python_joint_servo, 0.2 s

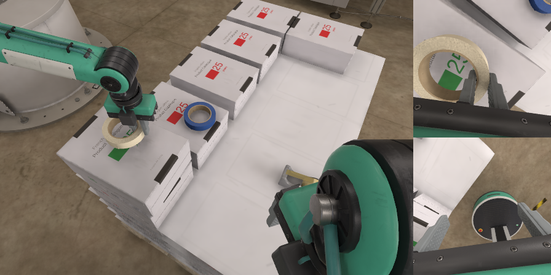R joints 108 3 -73 71 -78 112 -107, 573 74 1097, 0 0 -100, 0 -100 0, 110. L joints 15 108 -20 121 102 -78 91, 402 507 874, 0 1 -100, 92 -39 0, 18. Torso joints 480. Camera 463 63 1434, 15 54 -83, 96 -29 -1
right.servo_j([1.877, 0.045, -1.278, 1.233, -1.366, 1.952, -1.870])
right.gripper.move(0.110)
left.servo_j([0.263, 1.879, -0.342, 2.108, 1.781, -1.365, 1.592])
left.gripper.move(0.018)
torso.move(0.480)

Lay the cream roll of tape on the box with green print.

left.servo_j([0.283, 1.896, -0.381, 2.179, 1.779, -1.324, 1.673])
left.gripper.move(0.000)
